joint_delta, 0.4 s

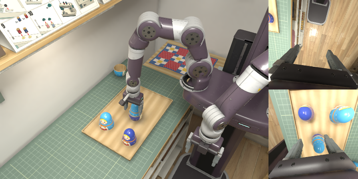R joints 61 21 50 103 -5 6 116, 195 -437 154, -1 0 -100, 14 -99 0, 74. L joints -37 23 14 110 0 33 37, 349 -30 299, 0 0 -100, 0 100 0, 94. Torso joints 875. Base. Camera 861 0 1071, -60 -39 -69, -55 84 0

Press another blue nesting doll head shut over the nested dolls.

R366553473457566520727500 L500501500499501500499500 B500500500
